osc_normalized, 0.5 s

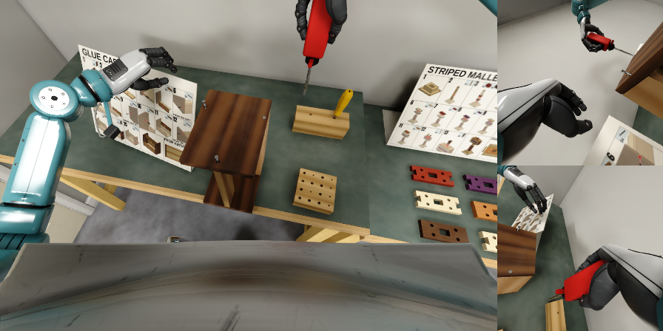R 509 -123 1225, 2 -2 -100, 81 58 1, 31, tips -10 24 119, 18 65 124, 6 74 126. L 534 197 1120, 63 -42 -65, -32 62 -72, 21, tips 15 -29 124, 21 -64 126, 4 -65 125. Base. Head 0 62. Camera 95 0 1478, 47 0 -88, 0 -100 0

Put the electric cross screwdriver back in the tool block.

[0.203, -0.143, -0.196, -0.015, -0.036, -0.421, 0.68, 0.000, 0.000, 0.000, 0.000, 0.000, 0.000, 0.000, 0.000, 0.000, 0.000, 0.000, 0.000, 0.000, 0.000, 0.000, 0.56, 0.000, 0.000, 0.000, 0.000, 0.000, 0.000, 0.000, 0.000, 0.000, 0.000, 0.000, 0.000, 0.000, 0.000]
